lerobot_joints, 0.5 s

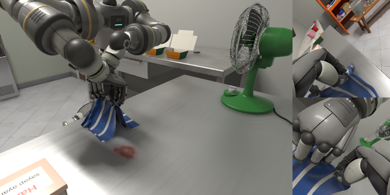R joints -40 120 29 89 -26 56 84, 559 -333 954, 1 1 -100, 6 100 2, 1, tips 13 29 104, 17 42 105, 4 42 105, -11 38 102, -23 40 92. L joints 94 -18 -87 67 83 -54 -11, 472 -339 954, 0 -1 -100, 6 100 -1, 0, tips 12 -29 104, 17 -42 105, 3 -43 105, -11 -38 102, -23 -40 92. Torso joints 215. Camera 1020 -676 1227, -62 66 -42, 73 68 -1
{"right_j1.pos": -39.9, "right_j2.pos": 120.1, "right_j3.pos": 28.6, "right_j4.pos": 89.0, "right_j5.pos": -26.1, "right_j6.pos": 56.3, "right_j7.pos": 84.1, "right_grip.pos": 1, "right_thumb_x.pos": 13.3, "right_thumb_y.pos": 29.1, "right_thumb_z.pos": 103.9, "right_index_x.pos": 17.2, "right_index_y.pos": 42.1, "right_index_z.pos": 105.1, "right_middle_x.pos": 3.7, "right_middle_y.pos": 42.4, "right_middle_z.pos": 104.9, "right_ring_x.pos": -10.8, "right_ring_y.pos": 38.0, "right_ring_z.pos": 101.8, "right_little_x.pos": -23.3, "right_little_y.pos": 40.1, "right_little_z.pos": 92.1, "left_j1.pos": 93.7, "left_j2.pos": -18.3, "left_j3.pos": -87.1, "left_j4.pos": 66.5, "left_j5.pos": 83.5, "left_j6.pos": -54.3, "left_j7.pos": -11.0, "left_grip.pos": 0, "left_thumb_x.pos": 11.9, "left_thumb_y.pos": -29.2, "left_thumb_z.pos": 104.4, "left_index_x.pos": 17.1, "left_index_y.pos": -41.6, "left_index_z.pos": 105.2, "left_middle_x.pos": 3.5, "left_middle_y.pos": -42.6, "left_middle_z.pos": 105.4, "left_ring_x.pos": -10.7, "left_ring_y.pos": -38.3, "left_ring_z.pos": 102.1, "left_little_x.pos": -23.3, "left_little_y.pos": -40.2, "left_little_z.pos": 91.7, "t1.pos": 215.0}

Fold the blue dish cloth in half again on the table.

{"right_j1.pos": -30.3, "right_j2.pos": 118.5, "right_j3.pos": 27.0, "right_j4.pos": 87.7, "right_j5.pos": -27.4, "right_j6.pos": 65.0, "right_j7.pos": 88.0, "right_grip.pos": 0, "right_thumb_x.pos": 13.2, "right_thumb_y.pos": 35.5, "right_thumb_z.pos": 102.1, "right_index_x.pos": 17.0, "right_index_y.pos": 39.1, "right_index_z.pos": 103.9, "right_middle_x.pos": 3.0, "right_middle_y.pos": 40.6, "right_middle_z.pos": 104.2, "right_ring_x.pos": -10.8, "right_ring_y.pos": 37.8, "right_ring_z.pos": 101.7, "right_little_x.pos": -23.4, "right_little_y.pos": 40.5, "right_little_z.pos": 92.0, "left_j1.pos": 102.0, "left_j2.pos": -22.1, "left_j3.pos": -85.0, "left_j4.pos": 62.3, "left_j5.pos": 90.8, "left_j6.pos": -56.8, "left_j7.pos": -11.0, "left_grip.pos": 0, "left_thumb_x.pos": 13.6, "left_thumb_y.pos": -37.3, "left_thumb_z.pos": 102.3, "left_index_x.pos": 17.0, "left_index_y.pos": -38.2, "left_index_z.pos": 104.2, "left_middle_x.pos": 3.7, "left_middle_y.pos": -40.3, "left_middle_z.pos": 104.7, "left_ring_x.pos": -10.5, "left_ring_y.pos": -38.7, "left_ring_z.pos": 102.2, "left_little_x.pos": -23.3, "left_little_y.pos": -40.9, "left_little_z.pos": 91.7, "t1.pos": 214.8}
